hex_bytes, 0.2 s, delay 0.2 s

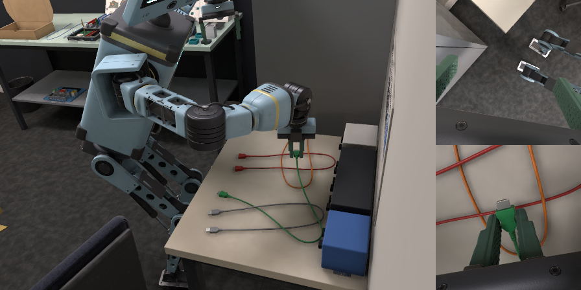R 162 757 1016, 1 100 4, 99 0 -17, 19. L -41 497 1394, 6 95 -32, -99 0 -17, 110. Base. Camera 819, -6 56 82, 99 11 0

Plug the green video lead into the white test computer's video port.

91483F8127D882AB78FFB800800800800800800000800800800
